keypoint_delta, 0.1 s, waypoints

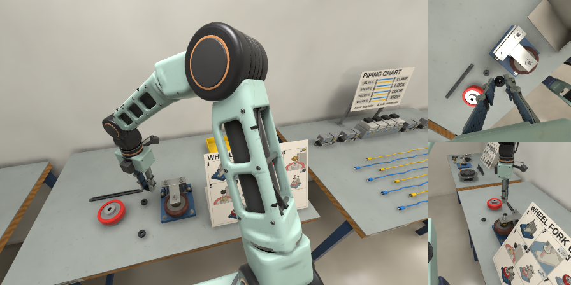R -248 552 389, 0 100 0, 94 0 -35, 26. Base. Camera 715, 0 66 75, 100 0 0

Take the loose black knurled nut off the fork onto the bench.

R479534470525499514475499486 B499501499
